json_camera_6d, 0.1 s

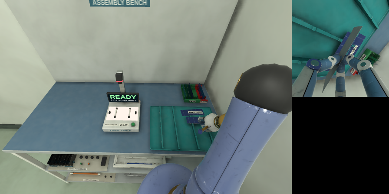R 326 149 762, -11 20 97, 2 -98 21, 0, tips 0 -8 147, 5 4 147, -7 4 147. Base. Head 0 46. Camera 737, 0 -70 -72
{"arm": {"position": [0.326, 0.149, 0.762], "rotation": [-0.993, -0.044, -0.108, 0.021, -0.978, 0.207], "gripper": 0.000, "thumb": [0.000, -0.008, 0.147], "index": [0.005, 0.004, 0.147], "middle": [-0.007, 0.004, 0.147]}, "base": [0.000, 0.000, 0.000], "head": [0.000, 0.798]}

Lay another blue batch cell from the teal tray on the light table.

{"arm": {"position": [0.281, 0.129, 0.762], "rotation": [-0.993, -0.050, -0.106, 0.021, -0.966, 0.258], "gripper": 0.000, "thumb": [0.000, -0.002, 0.144], "index": [-0.002, -0.001, 0.142], "middle": [0.000, 0.001, 0.143]}, "base": [0.000, 0.000, 0.000], "head": [-0.001, 0.798]}
